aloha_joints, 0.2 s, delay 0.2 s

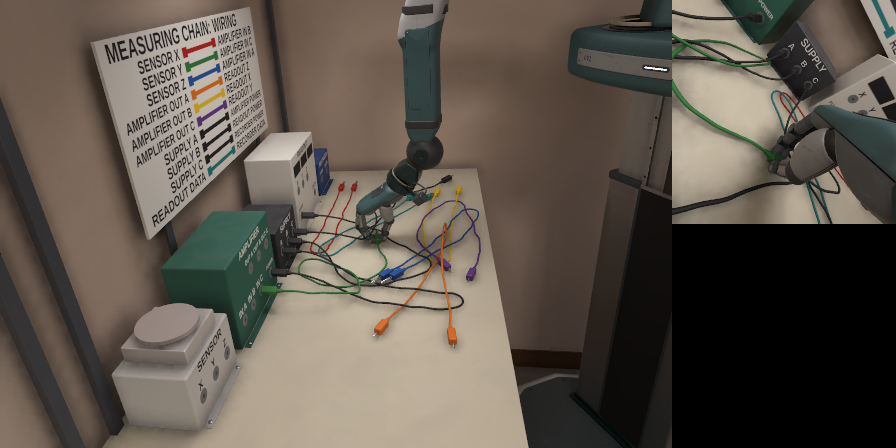R joints 39 79 102 -39 -13, 442 -300 16, -7 -12 -99, 88 -48 0, 8, tips 14 33 124, 22 55 125, 10 57 124. Torso joints 848. Base. Camera 816 674 567, -25 -86 -44, -94 32 -9
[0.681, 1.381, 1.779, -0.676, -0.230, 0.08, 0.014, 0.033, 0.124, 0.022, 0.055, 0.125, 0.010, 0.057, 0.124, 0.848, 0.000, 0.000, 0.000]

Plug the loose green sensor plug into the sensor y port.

[0.642, 1.375, 1.801, -0.692, -0.233, 0.00, 0.020, 0.071, 0.106, 0.020, 0.038, 0.117, 0.005, 0.039, 0.115, 0.848, 0.000, 0.000, 0.000]
